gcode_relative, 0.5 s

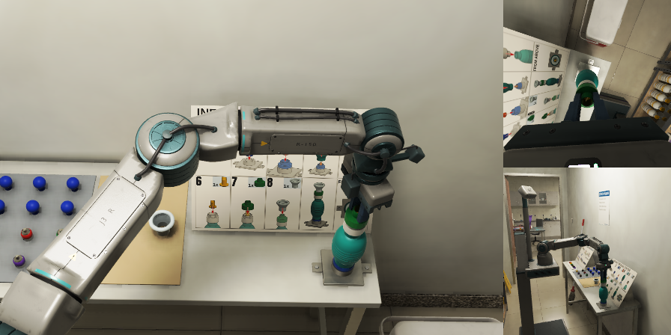R 424 -550 228, 0 -2 -100, -94 -35 1, 22. Camera -250 -291 1188, 63 -4 -77, -2 -100 4

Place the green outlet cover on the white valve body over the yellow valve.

G91 G1 X0.5 Y0.7 Z3.7 A0.1 B0.3 C6.5 S59.7
